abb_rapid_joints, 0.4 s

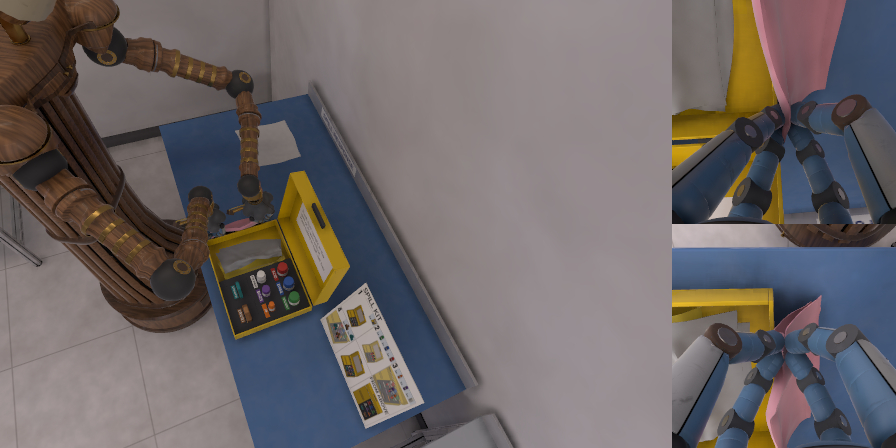R joints 35 79 -130 126 56 -63 30, 403 -78 910, -3 6 -100, 30 95 5, 7, tips 0 -13 177, 14 1 177, 2 14 177, -12 -1 177. L joints 24 64 -106 99 53 -87 64, 598 19 913, 12 15 -98, -95 31 -7, 8, tips 0 19 178, 9 2 183, 0 -9 183, -13 5 181. Torso joints 514. Base. Camera 793 -830 2392, 6 50 -86, 99 7 11
T_ROB_R: MoveAbsJ [35.0,78.6,-129.7,126.0,55.8,-63.5,29.6], vmax, fine, tool0;
T_ROB_R: g_MoveTo 7.0;
T_ROB_R: Set_thumb [0.0,-13.0,177.2];
T_ROB_R: Set_index [13.6,0.9,176.7];
T_ROB_R: Set_middle [2.0,13.5,177.2];
T_ROB_R: Set_ring [-12.4,-1.1,176.5];
T_ROB_L: MoveAbsJ [24.5,64.4,-106.3,98.9,53.4,-86.7,63.9], vmax, fine, tool0;
T_ROB_L: g_MoveTo 8.0;
T_ROB_L: Set_thumb [0.0,18.9,178.5];
T_ROB_L: Set_index [9.4,2.2,182.9];
T_ROB_L: Set_middle [0.1,-8.7,183.2];
T_ROB_L: Set_ring [-13.1,5.1,180.8];
Set_torso [513.6];
Set_base [0.0,0.0,0.0];

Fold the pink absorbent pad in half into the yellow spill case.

T_ROB_R: MoveAbsJ [39.6,80.3,-132.0,123.6,57.8,-58.0,22.5], vmax, fine, tool0;
T_ROB_R: g_MoveTo 0.0;
T_ROB_R: Set_thumb [0.0,-10.8,175.7];
T_ROB_R: Set_index [8.9,-0.4,174.2];
T_ROB_R: Set_middle [0.4,8.5,174.4];
T_ROB_R: Set_ring [-7.9,-0.2,174.6];
T_ROB_L: MoveAbsJ [17.3,63.8,-104.1,90.5,54.2,-86.0,62.8], vmax, fine, tool0;
T_ROB_L: g_MoveTo 0.0;
T_ROB_L: Set_thumb [0.0,13.0,175.6];
T_ROB_L: Set_index [-6.5,-0.2,174.4];
T_ROB_L: Set_middle [-0.5,7.1,174.9];
T_ROB_L: Set_ring [0.2,-0.4,173.4];
